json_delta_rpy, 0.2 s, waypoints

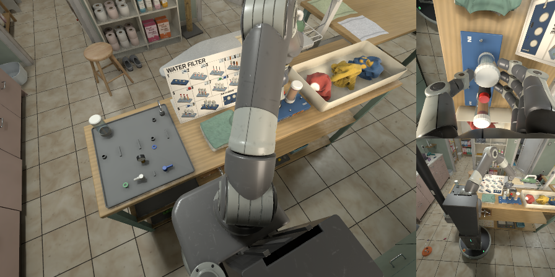R 477 -445 157, 1 1 -100, 100 2 1, 54, tips 0 -37 176, 30 33 177, 0 41 178, -30 31 177. Base. Head -26 60. Camera 0 127 895, 45 -22 -87, -44 -90 0

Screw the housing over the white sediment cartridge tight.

{"arm": {"position": {"x": 1.4, "y": 2.0, "z": 0.0}, "rotation": {"roll": -0.2, "pitch": 0.3, "yaw": -53.8}, "grip": 0.25, "thumb": {"thumb_x": 0.0, "thumb_y": 5.5, "thumb_z": -0.8}, "index": {"index_x": 0.0, "index_y": 0.6, "index_z": 0.1}, "middle": {"middle_x": 0.0, "middle_y": -7.3, "middle_z": -1.0}, "ring": {"ring_x": 0.0, "ring_y": 0.3, "ring_z": 0.6}}, "base": {"forward": 0.2, "left": 0.0, "turn_left": 0.0}, "head": {"pan": 0.3, "tilt": 0.0}}
